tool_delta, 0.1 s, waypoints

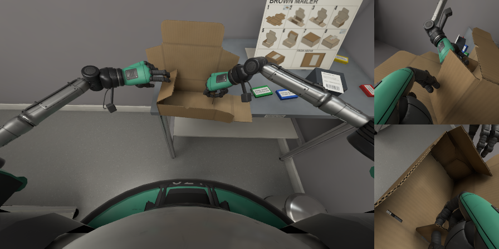R 114 478 421, 3 97 23, -99 0 13, 0, tips 17 35 107, 20 49 107, 7 45 59, -10 43 56, -22 42 51. L -112 404 431, 50 69 52, -84 53 10, 71, tips 15 -4 124, 24 -89 126, 6 -90 125, -9 -40 66, -21 -39 60. Base. Head 0 57. Camera 515, 0 87 50, 100 0 0

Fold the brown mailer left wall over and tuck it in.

R506497517500504498500t504519487i504485487m500499504r500500500l500500500 L516497527492500506490t501491500i500503500m500504500r500500497l500500497 B500500500 E500499
